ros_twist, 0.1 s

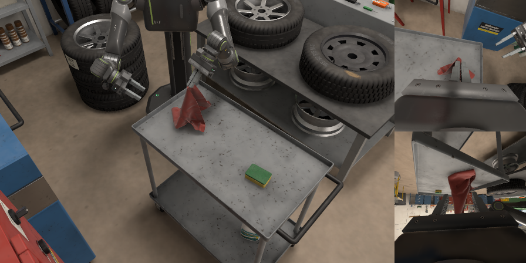R 628 -87 936, 13 80 -59, -99 11 -7, 57. L 673 155 1037, 43 -51 -75, -65 -75 14, 2. Camera 1772 280 2001, -65 -6 -76, -6 100 -3

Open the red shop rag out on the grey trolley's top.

right_twist: {linear: {x: -0.090, y: -0.066, z: 0.027}, angular: {x: 0.65, y: 0.01, z: -0.05}}
right_gripper: {position: 0.063}
left_twist: {linear: {x: -0.075, y: -0.043, z: 0.163}, angular: {x: -0.18, y: 0.04, z: 0.01}}
left_gripper: {position: 0.004}
